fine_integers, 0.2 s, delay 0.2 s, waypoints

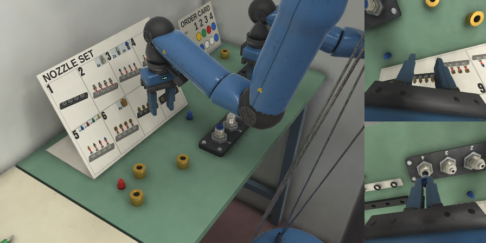R 329 -138 111, 0 0 -100, 0 100 0, 11. L 466 144 123, 0 0 -100, 47 88 0, 40. Base. Camera -109 891 812, 44 -65 -62, -82 -57 1
32927,-13820,11082,-69,-31411,-19,1087,46629,14407,12261,-7624,-30432,13,4023,0,0,0

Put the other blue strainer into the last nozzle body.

32757,-13876,9350,-117,-31444,83,775,46663,14451,12197,-7625,-30432,16,4023,60,28,-3
